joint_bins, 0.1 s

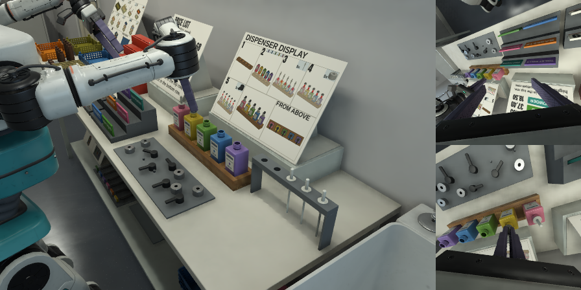R joints 97 23 -96 79 -98 91 -80, 575 -155 966, 19 -18 -96, 70 72 0, 7. L joints 92 55 -74 91 -67 74 -164, 540 174 1090, 21 -60 -77, 41 77 -48, 128. Torso joints 364. Base. Camera -177 -895 1445, 66 55 -51, 64 -77 0

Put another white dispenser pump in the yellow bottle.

128 128 128 128 128 128 128 51 128 128 128 128 128 128 128 255 128 128 128 128
